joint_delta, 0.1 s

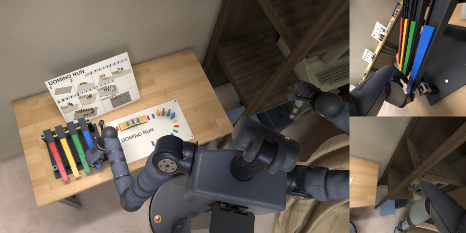R joints 4 136 43 133 119 -66 66, 350 -175 586, 0 0 -100, 100 0 0, 96, tips 15 -12 123, 21 106 124, 4 106 125, -13 107 122, -28 104 102. L joints -30 17 39 104 -7 -105 83, 95 564 57, -24 -17 -96, 56 -83 0, 12, tips 15 -27 124, 15 -64 126, 6 -43 74, -10 -40 66, -21 -39 59. Torso joints 815. Base. Camera -185 245 1470, 39 -1 -92, 19 -98 9

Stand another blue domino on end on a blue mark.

Rt500500500 L500500500500500500500488t501492498i501509497m500500497r500500497l500500498 B500500500
